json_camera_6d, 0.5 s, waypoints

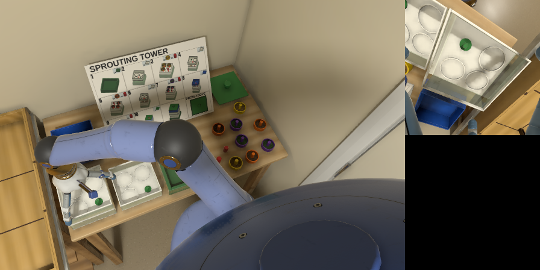R -367 164 940, -8 50 86, -91 31 -26, 142, tips 0 -100 135, 86 50 135, -85 49 135. Base. Camera 1047, 9 -49 -86
{"arm": {"position": [-0.367, 0.164, 0.940], "rotation": [0.402, 0.810, -0.428, -0.912, 0.313, -0.265], "gripper": 0.142, "thumb": [0.000, -0.100, 0.135], "index": [0.086, 0.050, 0.135], "middle": [-0.085, 0.049, 0.135]}, "base": [0.000, 0.000, 0.000]}

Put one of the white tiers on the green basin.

{"arm": {"position": [-0.370, 0.172, 0.948], "rotation": [0.402, 0.811, -0.426, -0.912, 0.312, -0.268], "gripper": 0.142, "thumb": [0.000, -0.100, 0.134], "index": [0.087, 0.050, 0.134], "middle": [-0.086, 0.050, 0.134]}, "base": [0.000, 0.000, 0.000]}
